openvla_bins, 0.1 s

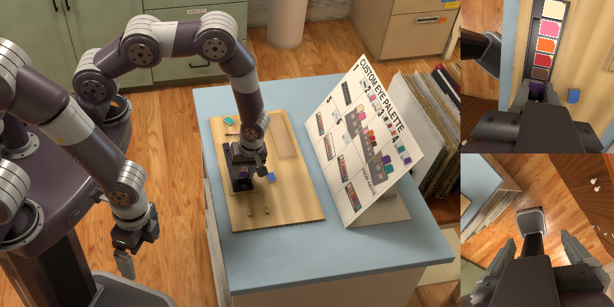R -185 205 1055, -1 69 73, -36 68 -64, 94. L 38 56 1480, -12 59 80, 98 -6 19, 33. Base. Camera 1153, 0 -69 -73

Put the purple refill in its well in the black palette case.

128 128 128 128 128 128 255 129 129 128 128 128 128 1 128 128 128
